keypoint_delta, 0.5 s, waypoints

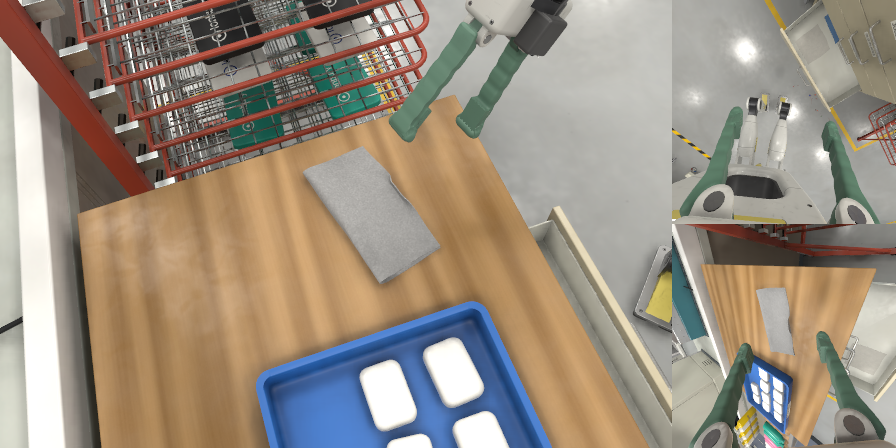R 65 502 385, -50 81 -31, 69 59 42, 100. L 594 397 228, 0 100 0, -89 0 46, 124. Camera 605, -9 88 47, 100 10 0

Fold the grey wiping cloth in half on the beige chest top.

R493481497492504494536515521 L500500500
